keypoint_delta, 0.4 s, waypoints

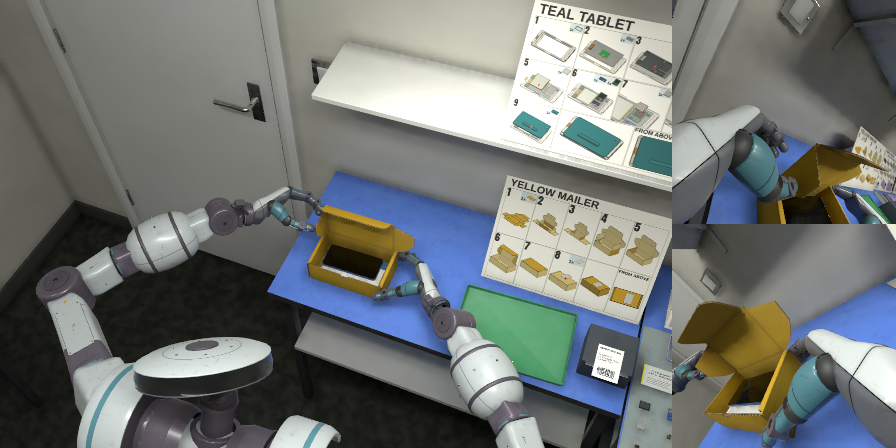R 41 1646 1085, -88 34 34, 36 -1 93, 119, tips 22 -8 154, 30 139 149, 6 134 154. L -158 1557 1230, 87 34 -34, -36 0 -93, 46, tips 21 -25 153, 29 -91 155, 6 -91 154. Base. Camera 2487, -5 79 61, 100 6 0

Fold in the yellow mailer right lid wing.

R500501501504499507496501489t500530504i500486505m499484502 L487509501496501491503501502t500504500i500495500m500495500 B500500500
